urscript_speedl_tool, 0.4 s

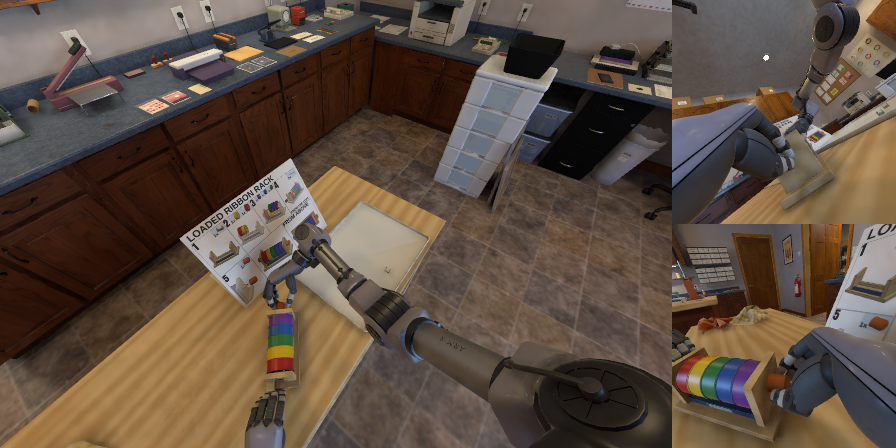R -165 740 269, -4 70 -71, -99 -14 -9, 18, tips 15 29 124, 22 62 125, 5 63 125, -12 57 121, -30 58 109. L -135 745 44, -1 53 85, 1 85 -53, 0, tips 15 -41 124, 21 -51 125, 5 -49 125, -11 -51 122, -29 -52 110. Base. Head -42 52. Camera 806, 0 79 62, 100 0 0

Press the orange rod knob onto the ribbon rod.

speedl(in_tool([0.006, 0.000, 0.003, 0.00, 0.00, 0.00]), a=5) # right
rq_move(245) # right
set_thumb([0.000, -0.006, 0.002]) # right
set_index([0.000, 0.003, 0.000]) # right
set_middle([0.000, 0.000, 0.000]) # right
set_ring([0.000, 0.000, 0.000]) # right
set_little([0.000, 0.000, 0.000]) # right
speedl(in_tool([0.000, -0.002, 0.001, 0.00, 0.00, 0.00]), a=5) # left
rq_move(254) # left
set_thumb([0.000, 0.000, 0.000]) # left
set_index([0.000, 0.000, 0.000]) # left
set_middle([0.000, 0.000, 0.000]) # left
set_ring([0.000, 0.000, 0.000]) # left
set_little([0.000, 0.000, 0.000]) # left
set_base([0.000, 0.000, 0.000])
set_head([0.00, 0.00])
